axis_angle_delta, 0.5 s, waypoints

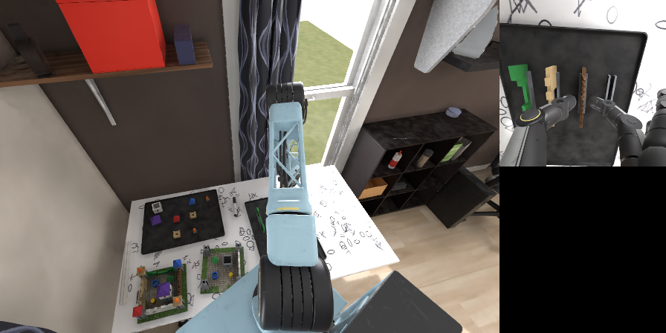R 459 -447 86, 0 0 -100, -40 -92 0, 23, tips 0 -24 176, 30 125 157, 0 22 178, -30 125 157. Base. Camera 4 153 1167, 55 -43 -72, -62 -79 0

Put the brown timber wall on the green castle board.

position: -0.3 0.1 -1.7; gripper: 1.3; thumb: 0.0 0.6 -0.1; index: 0.0 -0.2 0.3; middle: 0.0 -0.8 -0.2; ring: 0.0 -0.4 0.2
base: 0.0 0.0 0.0
